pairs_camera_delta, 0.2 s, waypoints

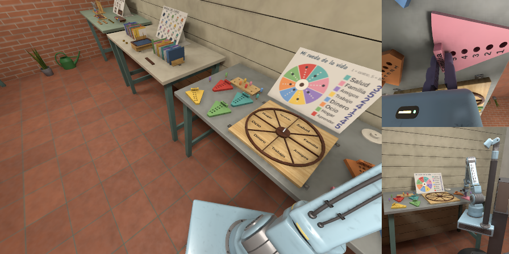R 586 263 522, 0 65 76, -85 40 -34, 11. Base. Camera 1448, 0 -65 -76

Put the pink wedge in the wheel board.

position x=+4 y=-55 z=-13 rotation rx=+0.1 ry=+6.3 rz=+7.2 grip=-11 | base forward=+0 left=+0 turn_left=+0.0
